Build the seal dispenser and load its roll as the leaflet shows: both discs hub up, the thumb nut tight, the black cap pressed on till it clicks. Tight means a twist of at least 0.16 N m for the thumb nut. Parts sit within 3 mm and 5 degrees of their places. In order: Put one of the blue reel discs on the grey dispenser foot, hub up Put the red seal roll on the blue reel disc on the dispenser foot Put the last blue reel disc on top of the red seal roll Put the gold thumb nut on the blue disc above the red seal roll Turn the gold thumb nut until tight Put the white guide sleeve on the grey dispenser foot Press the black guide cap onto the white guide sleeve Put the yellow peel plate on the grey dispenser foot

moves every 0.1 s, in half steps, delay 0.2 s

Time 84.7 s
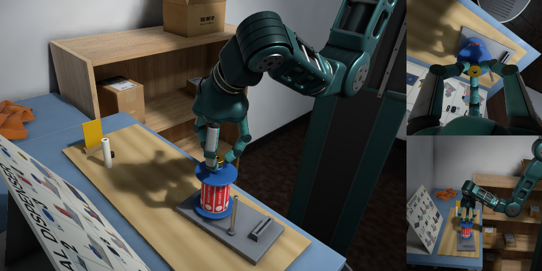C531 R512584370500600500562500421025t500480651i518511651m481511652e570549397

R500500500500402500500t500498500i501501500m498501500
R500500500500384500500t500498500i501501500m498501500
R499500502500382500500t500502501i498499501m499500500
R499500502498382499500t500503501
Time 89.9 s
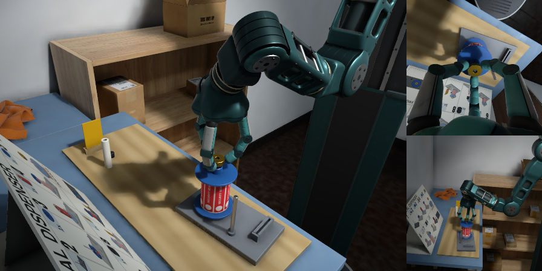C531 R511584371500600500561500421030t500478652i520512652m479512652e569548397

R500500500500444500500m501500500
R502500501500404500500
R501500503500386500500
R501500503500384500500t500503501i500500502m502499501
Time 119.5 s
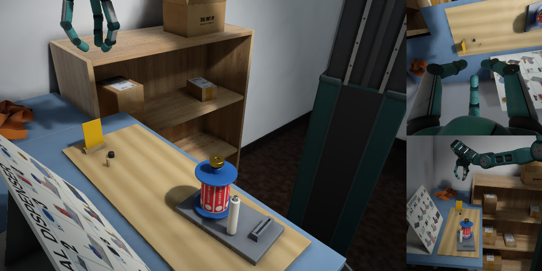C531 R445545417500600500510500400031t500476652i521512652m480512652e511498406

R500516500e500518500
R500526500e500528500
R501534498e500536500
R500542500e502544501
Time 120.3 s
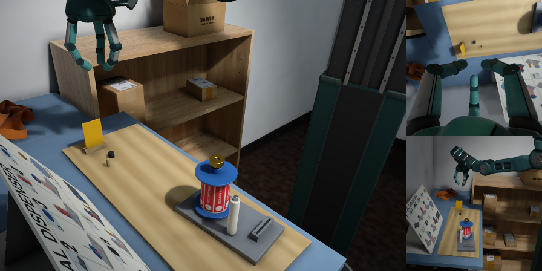C531 R445559417500600500510500401031t500476652i521512652m480512652e511511407

R500546500e500548500
R500546500e500548500
R500546500e500548500
R500546500e500548500
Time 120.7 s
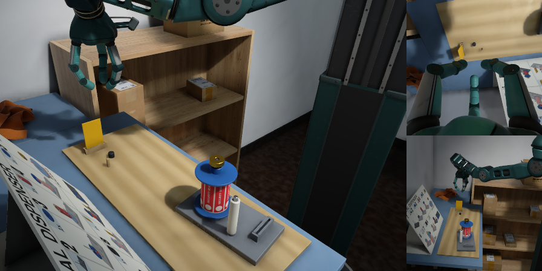C531 R445569417500600500510500401031t500476652i521512652m480512652e511521407

R501550498e502550501
R501550498e502550501
R500548500e502548501
R500544500e500548500
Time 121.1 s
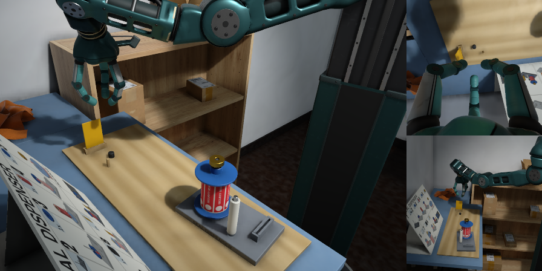C531 R445578417500600500510500401031t500476652i521512652m480512652e511528407

R500546500e500548500
R500548500e502548501
R500548500e502548501
R500548500e502548501
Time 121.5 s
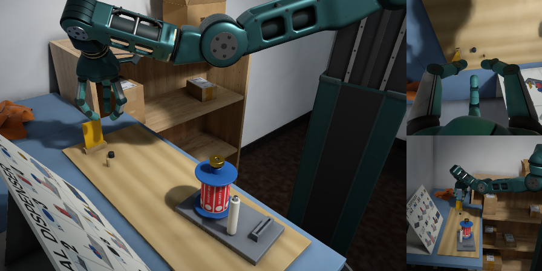C531 R445589417500600500510500401031t500476652i521512652m480512652e511541406

R500546500e502548501
R500546500e500548500
R500542500e500548500
R500534500e500546500
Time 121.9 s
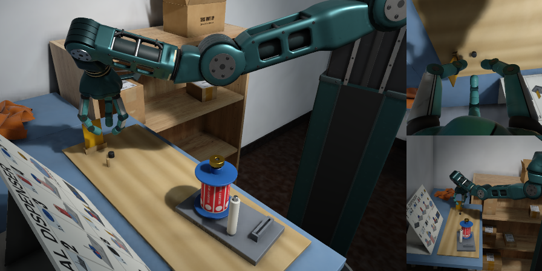C531 R445599417500600500510500401031t500476652i521512652m480512652e511551407

R500524500e500534500
R500514500
hold
hold
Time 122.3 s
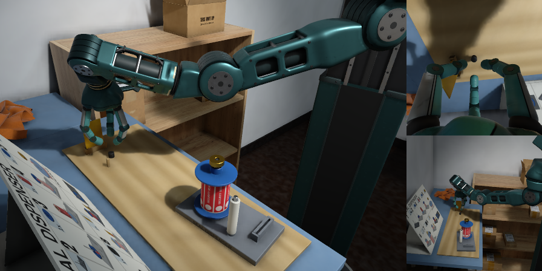C531 R445605417500600500510500401031t500476652i521512652m480512652e511557406

hold
hold
R500514500
R502526501
R502538501
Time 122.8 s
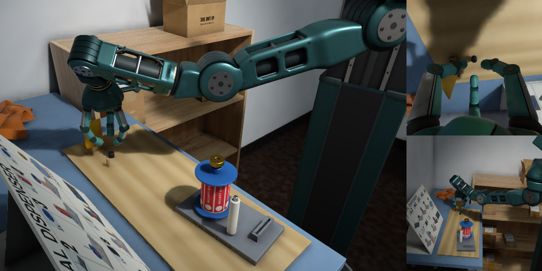C531 R445605417500600500510500401031t500476652i521512652m480512652e511557407

R500540500
R500538500
R500530500499500502500t500502500i498499500m502499500
R502520501t500504500i496498500m504498500
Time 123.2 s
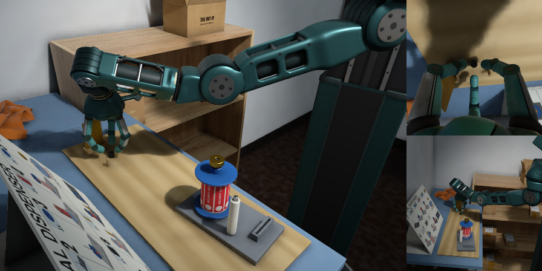C531 R445612417500600500510500401031t500476652i521512652m480512652e512559407

R500510500t500504500
Rt500504500i496498500m504498500
R500500500t500504500i496498500m504498500
Rt500504500i496498500m504498500
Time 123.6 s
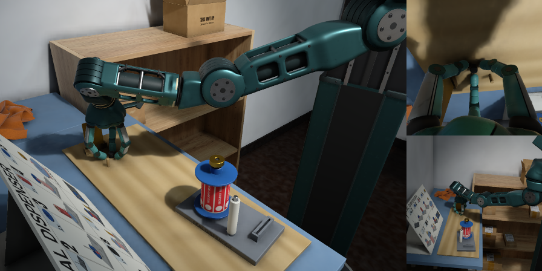C531 R445616417500600500510500401025t500479652i518510652m482510652e513561407

Rt500504500i496498500m504498500
Rt500504500i496498500m504498500
Rt500504500i496498500m504498500
Rt500501499i499499499m501499499
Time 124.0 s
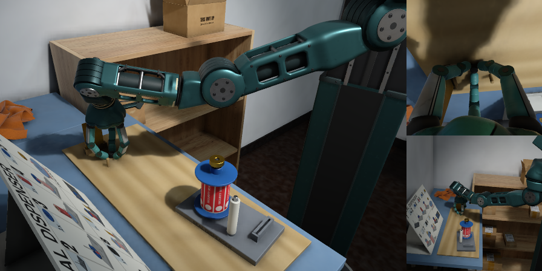C531 R445616417500600500510500401014t500484652i513508652m487508652e513560407

Rt500506497i492495495m508495495
Rt500511494i485491491m515491491
Rt500515492i482489488m518489488
hold
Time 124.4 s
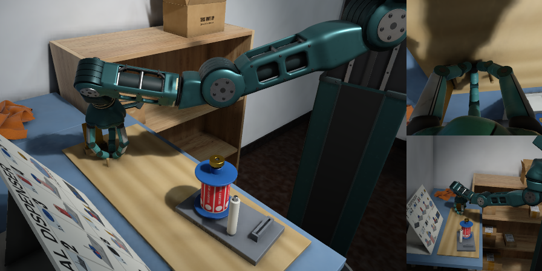C531 R445616417500600500510500401011t500486652i512507652m489507652e513561407

R500494500t500514493i483490489m517490489
R500484500e500482500
R500472500e500468500
R500460500e500456500
R502452501e500456500
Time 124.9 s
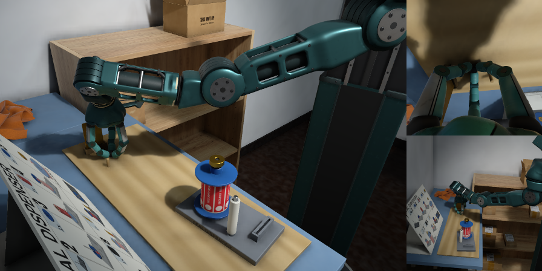C531 R445613417500600500510500401010t500486652i511506651m489506651e513557407

R500442500e500452500
R500446500e500452500
R500448500e500452500
R502454501e500454500
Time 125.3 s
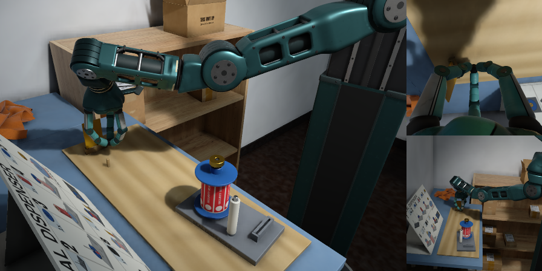C531 R445605417500600500510500401010t500486652i511506651m489506651e513550407

R502454501e500452500
R500452500e500452500
R500452500e498452499
R501454498e500454500
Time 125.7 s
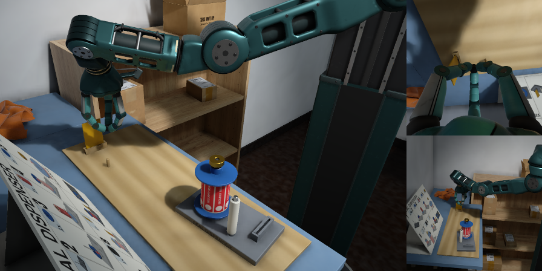C531 R445593417500600500510500401010t500486652i511506651m489506651e512538407

R501456498e500454500
R500454500e500454500
R500456500e499454502
R500454500e499454502
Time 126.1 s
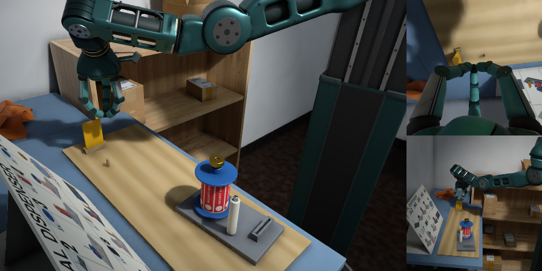C531 R445583417500600500510500401010t500486652i511506651m489506651e512528407

R500456500e500454500
R500454500e500454500
R502456501e500454500
R502464501e500456500
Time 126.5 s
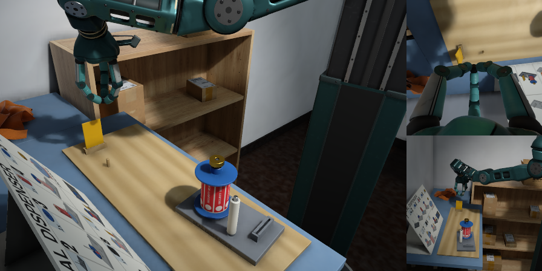C531 R445574417500600500510500401010t500486652i511506651m489506651e512519407

R500476500e500466500
R500490500e500482500
Re500496500
hold
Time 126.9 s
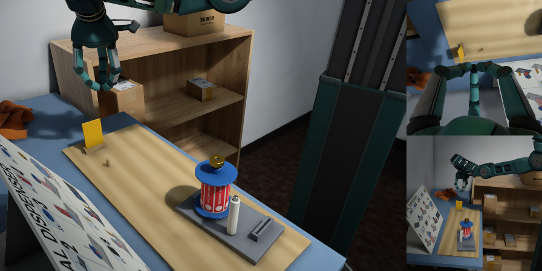C531 R445568417500600500510500401010t500486652i511506651m489506651e513512407

Ri484490490m516489490
Ri484490490m516489490
Ri484490490m516489490
R506488494500496500500i484490490m516489490
R515478486500490500500i484490490m516489490
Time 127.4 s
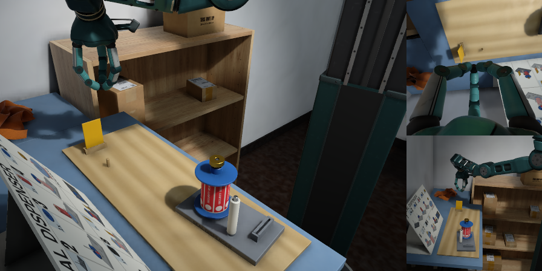C531 R445568417500600500510500401010t500486652i511506652m489506652e513512407

R532480470500482500500i484490490m516489489
R552486454500476500500i484490490m516489489
R572496439501470498500i484490490m516489489
R582504433501466498500i484489490m516489490
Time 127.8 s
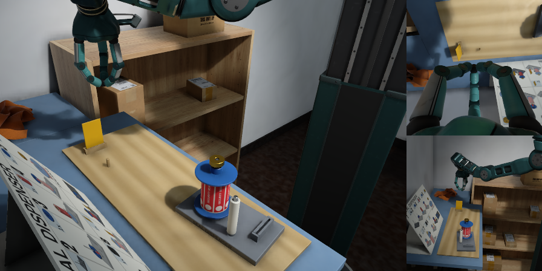C531 R449564413499600500519500402010t500486652i511506652m489506652e518523404

R585512430499466497500i484489490m516489490
R585514430499466497500i484489490m516489489
R583516430501464498500i484489490m516489489
R583516430500464500500i485489490m516489489
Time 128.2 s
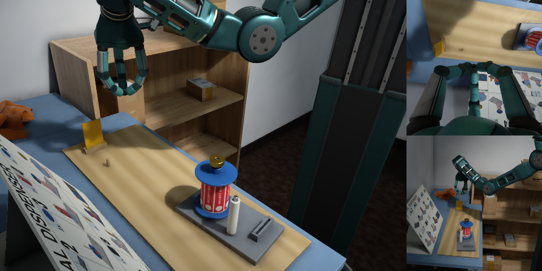C531 R464565401499600500538500408009t500486652i511506652m489506652e529535400

R583516430498464499500i485489490m516489490
R582516427499464497500i485489490m516489490
R581516429501466498500i485489490m516489490
R581516429501466498500i485489490m516489489
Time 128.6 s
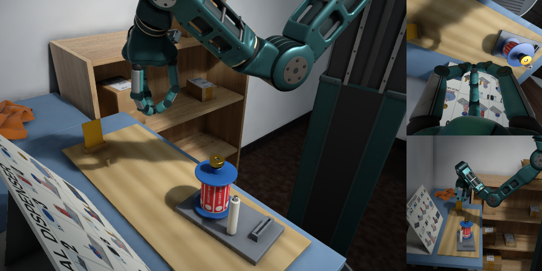C531 R483568385499600500563500423009t500486652i511506652m489506652e546548394

R581518429501466498500i485489490m516489489
R582518427498464499500i485489490m516489489
R581522429498464499500i485489490m516489489
R580528433499466497500t500514492i485489490m516489489
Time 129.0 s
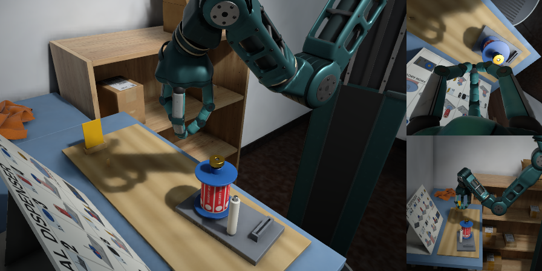C531 R500572370500600501580501441009t500486652i511506652m489506652e559554391

R572538439501468498500i485489490m515489489
R561546446498470499500i485489490m515489490
R541548463498474499500t500514493i485489490m515488490
R521540481498482499500i485489490m515488490
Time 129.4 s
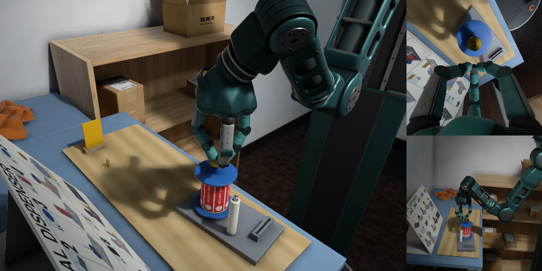C531 R516578356500600501592500462009t500486651i511506652m489506651e570558391

R508526494i485489490m515488490
Ri485489490m515488490
Ri485489490m515488490
Ri485489490m515488489
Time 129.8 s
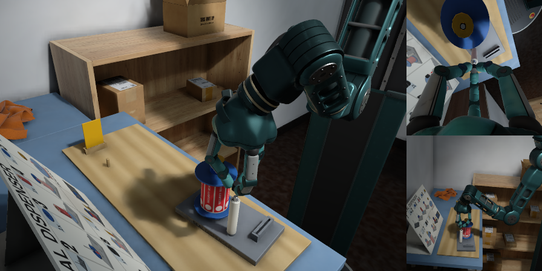C531 R520586353500600500596500472009t500486652i511506652m489506652e573559393

Ri485489490m515488489
Ri485489490m515488489
Ri485489490m515488490
Ri485489490m515488490
Ri485489490m515488490
Ri485489490m515488489
Ri485489490m515488489
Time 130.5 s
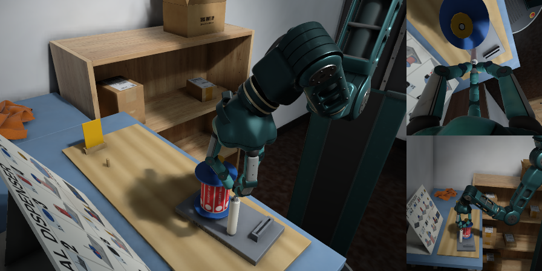C531 R520586353500600500596500472009t500486652i511506652m489506652e573559393

R500504500i485489490m515488489
R502508501i485489490m515488490
R502512501i485489490m515488490
R502512501i485489490m515488490
R502512501i485489490m515488489
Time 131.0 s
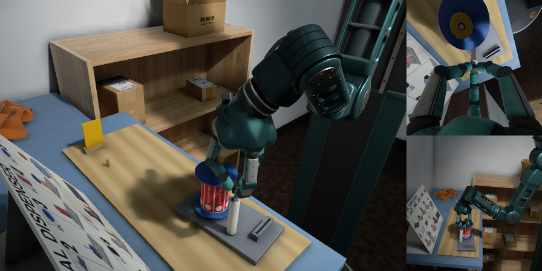C531 R520587353500600500596500472009t500486652i511506652m489506652e574559394

R502512501i485489490m515488489
R501512498i485489490m515488489
R501512498i485489490m515488490
R500508500i485488490m515488490
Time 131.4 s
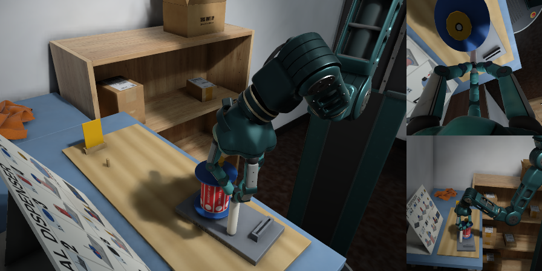C531 R520589353500600500596500472009t500486652i511506652m489506651e574560395

Rt500514492i485488490m515488490
Ri485488490m515488489
Ri485488490m515488489
Ri485488490m515488490
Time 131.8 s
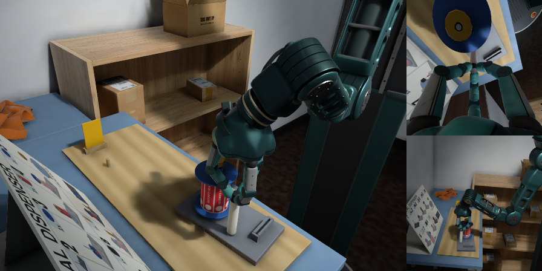C531 R520590353500600500596500472009t500486651i511506652m489506652e575560395

Ri485488490m515488490
Rt500515492i484487489m516487488
Rt500521487i477484482m523483481
Rt500522487i476483481m524483481
R500502500i476483481m524483481
R500506500i476483481m524483481
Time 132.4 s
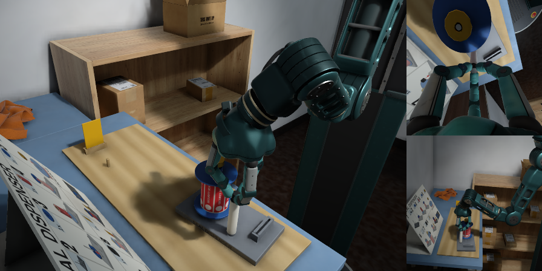C531 R520590353500600500596500472009t500486651i511506651m490506651e575560395

R500508500i477483481m524483481
R500510500i477483482m524483481
R500512500i477483482m524482481
R500512500i477483482m524482481
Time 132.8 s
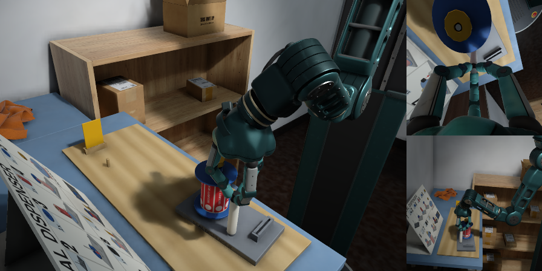C531 R520591353500600499596500472009t500486651i511506651m489506651e575560395

R501512498i477483482m523482481
Ri477483482m523482481
R501508498i477483482m523482481
R501504498i477483482m523482481
R501500498i477483482m523482481
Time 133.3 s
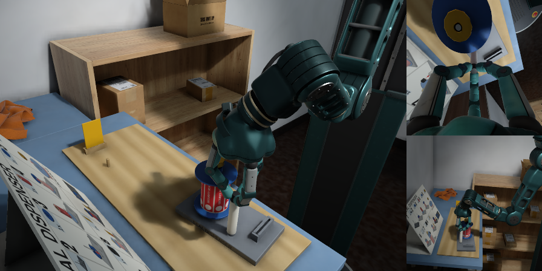C531 R520591353499600499596500472009t500486651i511506651m490506651e575560395

R501498498i477483482m523482481
Ri477483482m523482482
R501498498500498500500i477483482m523482482
Ri477483482m523482482
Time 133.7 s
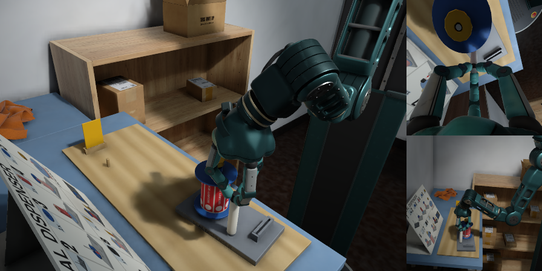C531 R520591353500600500596500472008t500486651i511506651m490506651e575560395

Ri477483482m523482481
Rt500521488i478484484m522483483
Rt500515491i485487489m515486488
Rt500512494i490490493m510489492
Rt500509496i493492496m507491495
R500496500t500507497i495494497m505493497
Rt500506497i497495497m503494497
R500496500i498495498m503495498
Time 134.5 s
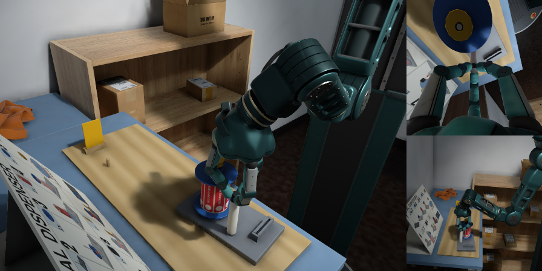C531 R520591353500600500596500472010t500486652i511507652m489506651e575560395

Rt500505498i498496498m502495498
R500494500i498496498m502496498
Rt500504498i498496498m502496498
Ri498497499m502496498
Ri498497499m502497499
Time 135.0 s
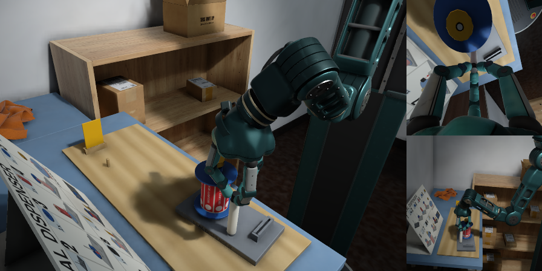C531 R520590353500600500596500473011t500486652i512507652m488507652e574560395

Ri498497499m502497499
R502498501i498497498m502497498
Ri498497498m502497498
Rt500503499i498497499m502497499
Rt500501500i499499500m501499500
Rt500499500i501500500m500500501
Ri501501500m499501500
R500498500t500499500i502501500m498501500
R500486500t500498499i503502500m497501499
R499470502t500496500i505503500m495503500
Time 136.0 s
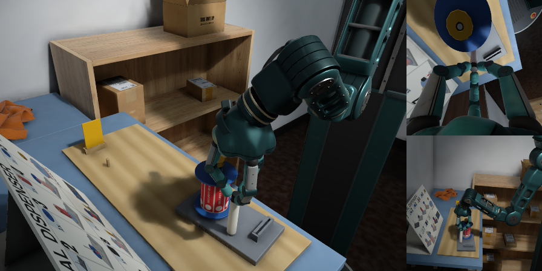C531 R520590353500600500596500473014t500484652i513508652m487507653e574560395

R494452506499504502500t500495500i505503500m495503500
R485440514497508503500t500498500i502501500m498501500
R468442528497508503500t500499500m499501500
R451454541497510503500
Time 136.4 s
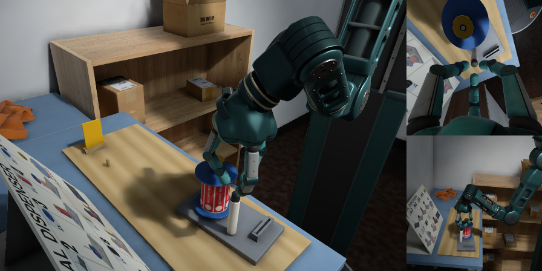C531 R519581354499600499595501470025t500479652i518511652m482510652e572559392

R435470555494512505500
R423482566494512505500
R420494569494512505500
R420504569494514505500
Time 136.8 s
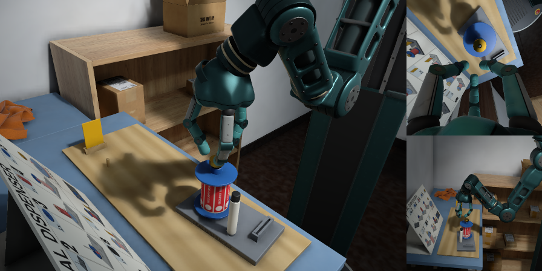C531 R506574364496600495593502463024t500479652i518510652m482510652e565557394

R420510569494514506500
R418508568494514506500
R416510568494514506500
R414514567494514506500
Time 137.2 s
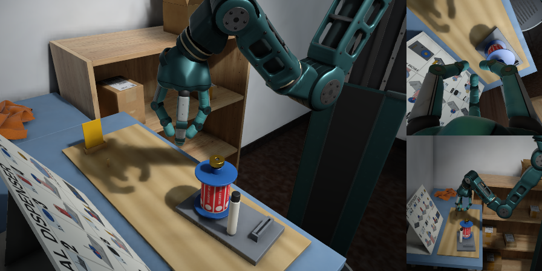C531 R489575378492599491589503454024t500479652i518510652m482510652e558556399

R416514568494514506500
R416512566494514506500
R416510566492514506500
R416512566492514506500
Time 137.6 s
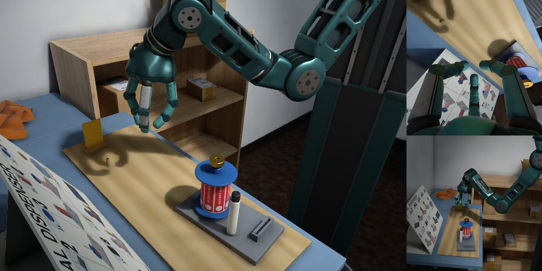C531 R471577392488598487583503445024t500479652i518510652m482510652e549552405

R418512567492514506500
R418512568494514506500
R420514573494514505500
R422516574492512504500
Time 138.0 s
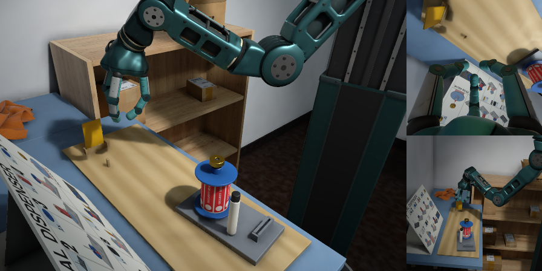C531 R454580406484597483578502437024t500479652i518510652m482510652e539546411

R425520566492512504500
R428526557494512506500
R446530540494510505500
R467530523497506503500
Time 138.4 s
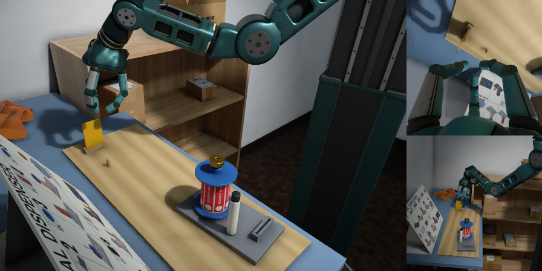C531 R438584420480596479572500430024t500479652i518510652m482510652e528536418

R487520507499504502500
R496508501
hold
R501500498
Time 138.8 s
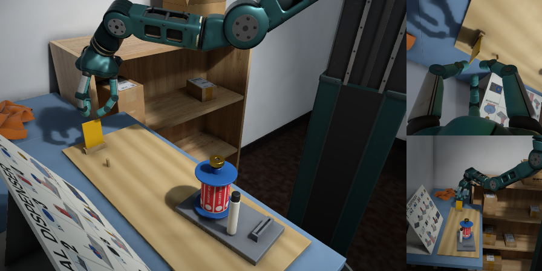C531 R434588424479595478569499428024t500479652i518510652m482510652e524532420

hold
hold
hold
R500512500
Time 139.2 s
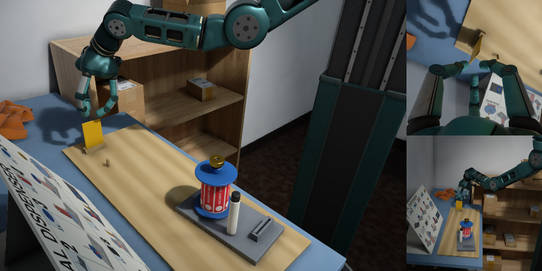C531 R434588423478595478569500428024t500479652i518510652m482510652e524532419

R498524499
R497534501
R497536501t500502500i498499500m502499500
R499534502t500504500i496498500m504498500
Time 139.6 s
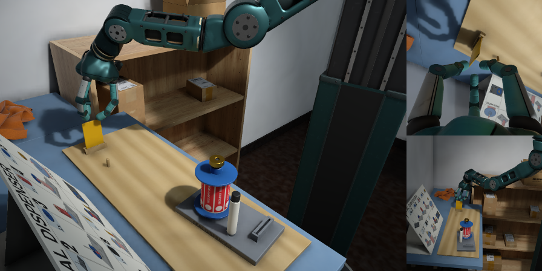C531 R433593423478595478570499428024t500479652i518510652m482510652e524531419

R500528500
R500520500t500504500i496498500m504498500
R500510500t500504500i496498500m504497500
Rt500504500i496498500m504497500
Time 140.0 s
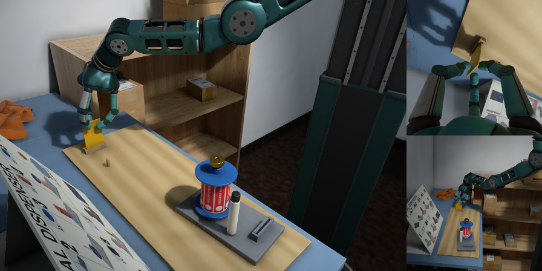C531 R433599424478595478569499428016t500484652i514508652m486508652e522530420

Rt500504501i496497500m505497500
R500500500t500504501i496497500m505497500
Rt500505500i495497500m505497500
Rt500500499i499500499m505497499
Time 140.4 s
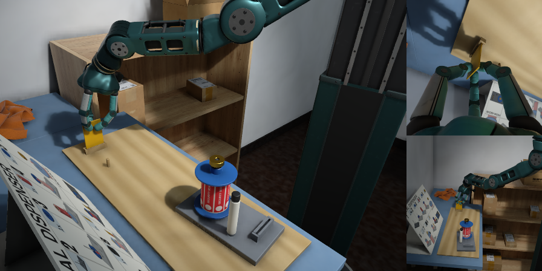C531 R433599424478595479569500428007t500488653i510506653m490506653e522529420

Rt500506497i494497496m507496496
Rt500515492i485491489m516491489
Rt500522487i477487483m523487482
Rt500523486i477486482m524486480
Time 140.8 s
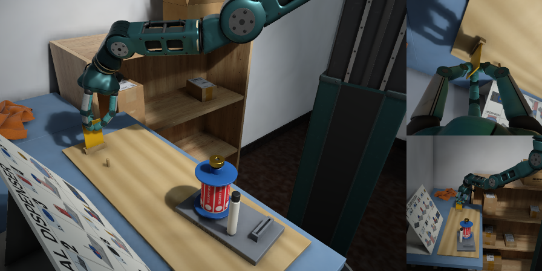C531 R433599424478595479569500428001t500489653i507504651m494504652e522529420

Ri478487483m523486481
hold
Rt500522487
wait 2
Ri479487484m522486482
Ri479487484m522486482
Ri479486484m522486482
Ri479486484m522485481
R500496500i479486484m522485481
R501480498i480486484m522485481
R503462497i480486484m522485481
